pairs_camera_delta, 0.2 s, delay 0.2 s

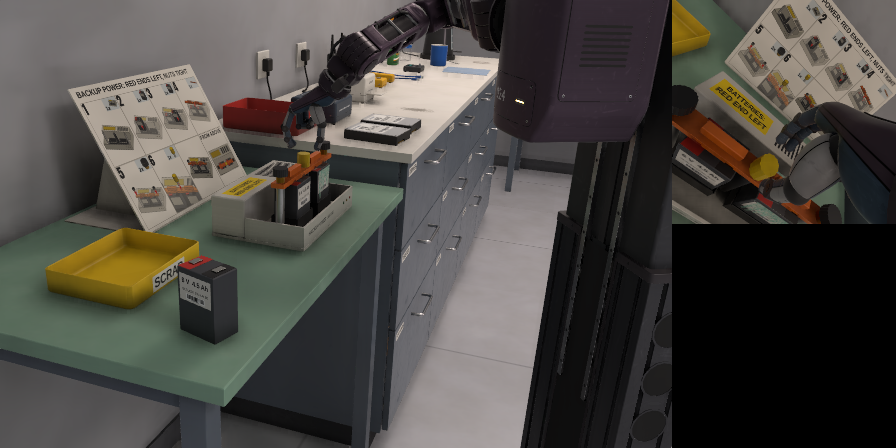R -62 -157 1304, -4 94 35, -94 -15 30, 40, tips 13 13 104, 20 65 105, 5 66 105, -8 33 56, -18 33 50. Base. Camera 484, 4 -93 -35

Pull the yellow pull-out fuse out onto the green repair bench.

position x=-3 y=+26 z=+10 grip=+1 thumb thumb_x=+0 thumb_y=+0 thumb_z=+0 index index_x=+0 index_y=+0 index_z=+0 middle middle_x=+0 middle_y=+0 middle_z=+0 ring ring_x=+0 ring_y=+0 ring_z=+0 little little_x=+0 little_y=+0 little_z=+1 | base forward=+0 left=+0 turn_left=+0.0
